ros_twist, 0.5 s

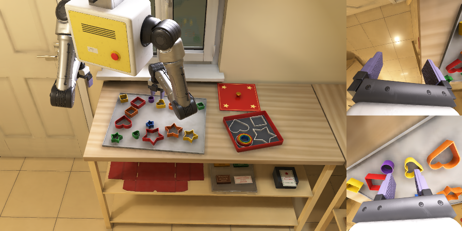R 255 -78 79, 0 0 -100, 2 -100 0, 46. L 111 324 148, 0 0 -100, 0 -100 0, 94. Base. Camera -1067 -747 1319, 66 29 -69, 40 -92 0

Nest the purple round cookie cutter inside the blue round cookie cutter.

right_twist: {linear: {x: 0.013, y: 0.089, z: -0.029}, angular: {x: -0.01, y: 0.00, z: 0.06}}
right_gripper: {position: 0.046}
left_twist: {linear: {x: 0.000, y: 0.000, z: 0.000}, angular: {x: 0.00, y: 0.00, z: 0.00}}
left_gripper: {position: 0.094}
cmd_vel: {linear: {x: 0.000, y: 0.000}, angular: {z: 0.000}}
